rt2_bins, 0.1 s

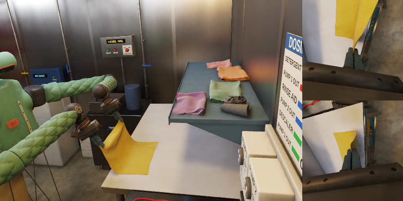R 713 -79 1046, 51 8 -86, -85 -15 -51, 2. L 696 204 1049, 52 0 -86, -86 1 -52, 2. Base. Camera 1285 -1011 1646, -29 89 -34, 96 28 -8

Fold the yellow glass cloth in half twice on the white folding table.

0 129 128 129 128 128 128 255 129 128 128 128 130 127 249 128 128 128
